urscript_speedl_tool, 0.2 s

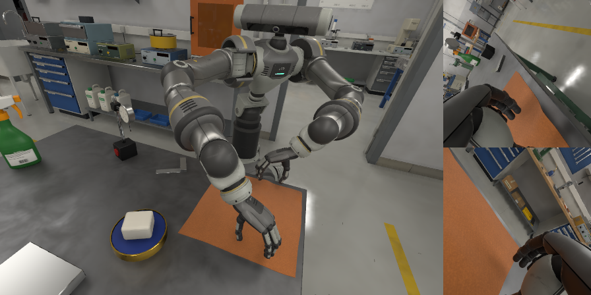R 94 409 272, -6 97 -22, 94 -2 -34, 49, tips 13 8 104, 17 70 106, 4 69 106, -11 70 102, -23 72 92. L 176 410 488, -10 97 -24, 94 1 -34, 48, tips 13 -9 104, 18 -70 105, 4 -69 105, -10 -71 102, -23 -72 92. Camera 453, 3 53 84, 100 -6 0

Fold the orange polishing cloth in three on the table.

speedl(in_tool([-0.020, 0.180, -0.036, 0.06, -0.03, 0.11]), a=5) # right
rq_move(102) # right
set_thumb([0.000, 0.000, 0.000]) # right
set_index([0.000, 0.000, 0.000]) # right
set_middle([0.000, 0.000, 0.000]) # right
set_ring([0.000, 0.000, 0.000]) # right
set_little([0.000, 0.000, 0.000]) # right
speedl(in_tool([0.011, 0.194, -0.053, -0.02, 0.00, 0.12]), a=5) # left
rq_move(105) # left
set_thumb([0.000, 0.000, 0.000]) # left
set_index([0.000, 0.000, 0.000]) # left
set_middle([0.000, 0.000, 0.000]) # left
set_ring([0.000, 0.000, 0.000]) # left
set_little([0.000, 0.000, 0.000]) # left
